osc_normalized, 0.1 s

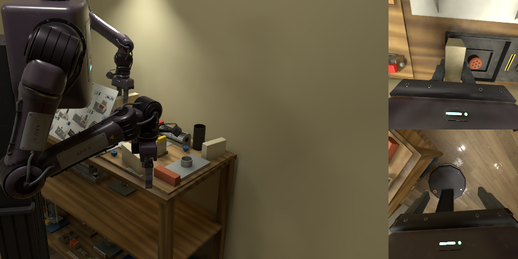R 288 -106 188, 0 0 -100, 0 -100 0, 110. L 241 649 144, -4 -3 -100, -63 77 0, 32. Base. Camera 193 -1067 776, 22 89 -41, 98 -21 6

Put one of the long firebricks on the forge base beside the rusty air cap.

[0.000, 0.000, 0.000, 0.000, 0.000, 0.000, -1.00, -0.003, 0.003, -0.027, 0.000, 0.000, 0.000, 1.00, 0.000, 0.000, 0.000]
